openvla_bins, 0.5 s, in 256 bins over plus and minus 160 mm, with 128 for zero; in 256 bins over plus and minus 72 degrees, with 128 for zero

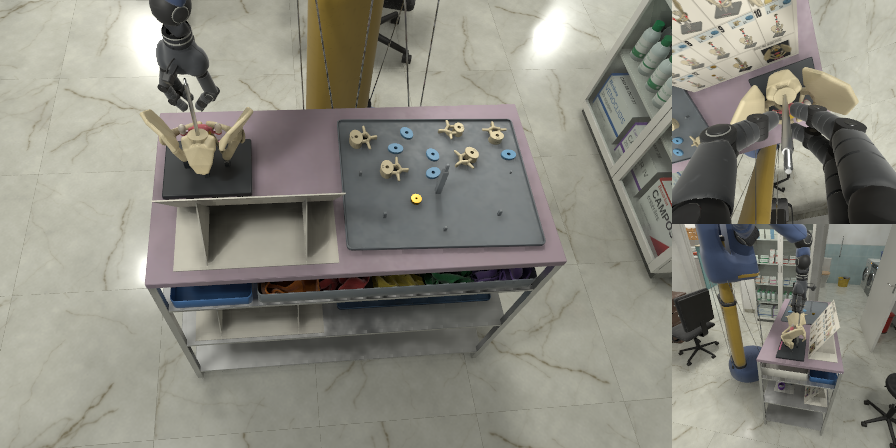R -330 -283 1276, -7 50 86, -95 -29 9, 12, tips 0 -18 176, 15 17 178, -15 16 178. Base. Camera 2159, 6 -50 -86

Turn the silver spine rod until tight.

125 128 129 132 99 80 4 128 132 128 128 123 128 128 124 128 128 128 128
